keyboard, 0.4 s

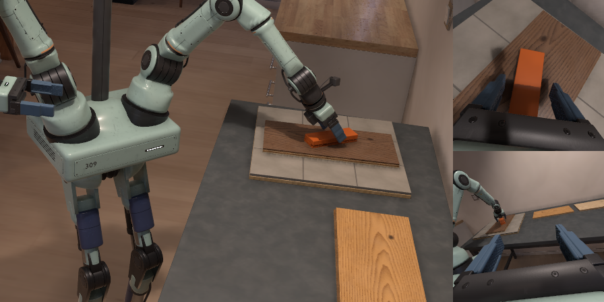R -351 692 1432, 100 7 2, 2 5 -100, 94. L 398 896 1789, 56 79 25, 41 -1 -91, 80. Camera 968, 4 49 87, 100 -8 0

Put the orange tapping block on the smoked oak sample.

L> a28 r82 s13
